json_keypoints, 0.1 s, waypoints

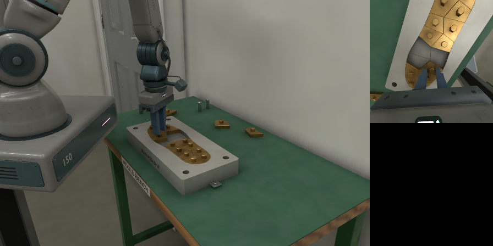R 290 227 849, 1 0 -100, -31 -95 -1, 21. Base. Camera 531 -580 1231, -18 90 -40, 98 18 -4
{"arm": {"points": [289.3, 226.9, 968.5, 296.6, 247.1, 848.7, 283.7, 207.8, 848.4]}, "base": [0.0, 0.0, 0.000]}

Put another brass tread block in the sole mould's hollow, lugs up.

{"arm": {"points": [311.1, 235.0, 987.4, 316.6, 261.2, 867.8, 306.5, 211.9, 867.1]}}
